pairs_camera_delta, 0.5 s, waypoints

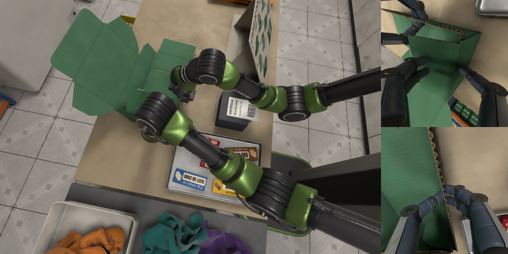R -34 -117 755, -10 32 94, 93 37 -2, 0, tips 0 -6 144, 12 6 146, -12 9 145. L -114 -40 680, -9 -34 94, -24 92 31, 53, tips 0 35 145, 12 -36 146, -12 -34 146. Base. Camera 727, 5 -34 -94

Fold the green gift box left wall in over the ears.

R: position x=+0 y=+1 z=+5 rotation rx=-0.1 ry=+0.3 rz=-0.1 grip=+1 thumb thumb_x=+0 thumb_y=+5 thumb_z=-2 index index_x=+0 index_y=-5 index_z=-2 middle middle_x=+0 middle_y=-5 middle_z=-2 | L: position x=-1 y=-1 z=+4 rotation rx=-3.6 ry=-1.1 rz=+0.2 grip=-1 thumb thumb_x=+0 thumb_y=+0 thumb_z=+0 index index_x=+0 index_y=+3 index_z=+0 middle middle_x=+0 middle_y=+0 middle_z=+0 | base forward=+0 left=+0 turn_left=+0.0
